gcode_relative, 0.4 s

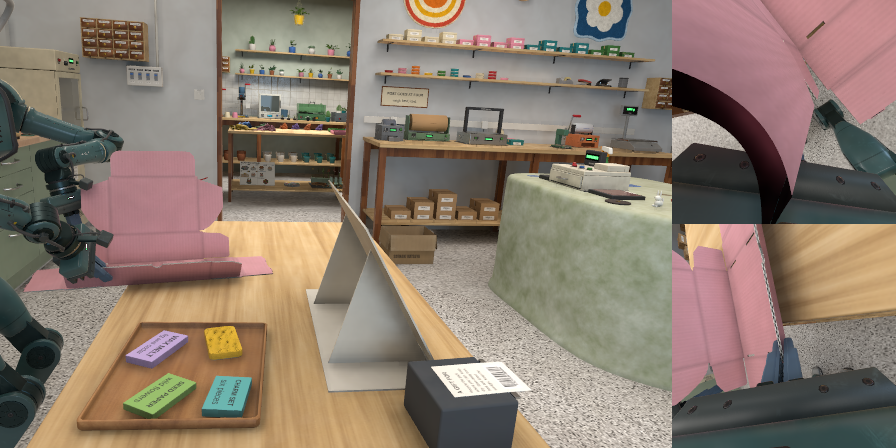R 384 -297 840, 43 55 -72, 2 -80 -60, 3. L 297 -36 853, 25 -10 -96, -77 -62 -14, 0. Base. Camera 523 -1438 1244, 31 92 -24, 95 -31 5

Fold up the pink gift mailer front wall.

T1 G91 G1 X0.7 Y-3.9 Z-1.8 A4.6 B-0.6 C-0.1 S23.4
T2 G91 G1 X0.0 Y0.0 Z0.0 A0.0 B0.0 C0.0 S0.4
